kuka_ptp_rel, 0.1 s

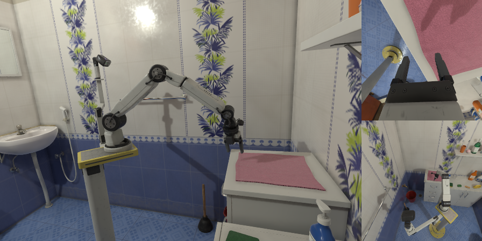R joints 37 45 83 14 44 105, 581 -311 270, 23 3 -97, 48 -88 8, 55. Camera -26 -993 625, 43 88 -22, 89 -46 -7

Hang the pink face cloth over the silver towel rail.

PTP_REL {A1 -0.05, A2 3.25, A3 -6.34, A4 -2.40, A5 4.62, A6 -1.78}
